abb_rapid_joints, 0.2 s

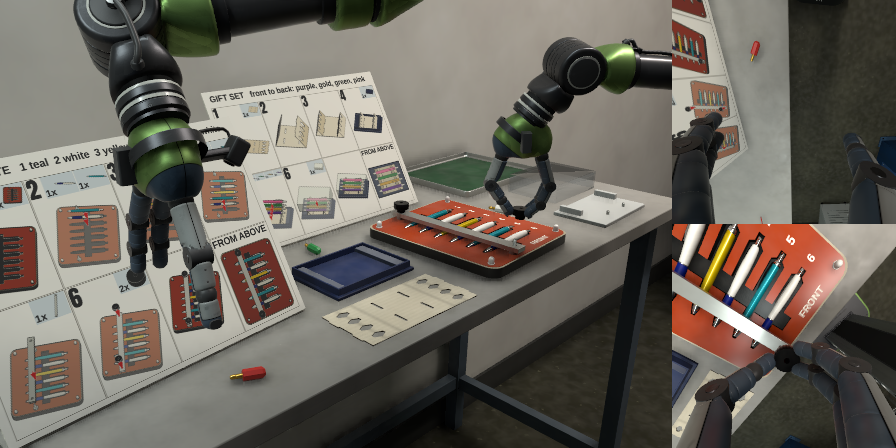R joints -61 9 87 -9 -59 -166, 338 209 100, -3 -4 -100, -66 -75 5, 16, tips 0 -17 144, 12 18 146, -12 14 145. L joints 71 53 28 -38 -95 -70, 224 844 186, -1 0 -100, -100 2 1, 126, tips 0 75 145, 12 -74 147, -12 -74 147. Torso joints 816. Base. Camera -320 1050 449, 76 -55 -34, -58 -81 -1
T_ROB_R: MoveAbsJ [-60.6,8.7,86.6,-8.7,-58.7,-166.2], vmax, fine, tool0;
T_ROB_R: g_MoveTo 15.6;
T_ROB_R: Set_thumb [0.0,-16.7,144.4];
T_ROB_R: Set_index [11.5,18.2,146.3];
T_ROB_R: Set_middle [-11.5,13.7,145.3];
T_ROB_L: MoveAbsJ [70.9,52.8,28.5,-38.0,-94.6,-70.3], vmax, fine, tool0;
T_ROB_L: g_MoveTo 126.1;
T_ROB_L: Set_thumb [0.0,75.2,145.4];
T_ROB_L: Set_index [11.5,-74.1,146.5];
T_ROB_L: Set_middle [-11.5,-74.1,146.5];
Set_torso [815.9];
Set_base [0.0,0.0,0.0];

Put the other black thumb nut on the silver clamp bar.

T_ROB_R: MoveAbsJ [-61.6,10.1,84.7,-8.3,-57.7,-166.4], vmax, fine, tool0;
T_ROB_R: g_MoveTo 0.9;
T_ROB_R: Set_thumb [0.0,-8.7,141.4];
T_ROB_R: Set_index [11.5,7.2,142.3];
T_ROB_R: Set_middle [-11.5,11.7,144.3];
T_ROB_L: MoveAbsJ [70.9,52.5,29.0,-38.0,-94.9,-70.5], vmax, fine, tool0;
Set_base [-0.2,0.0,0.0];
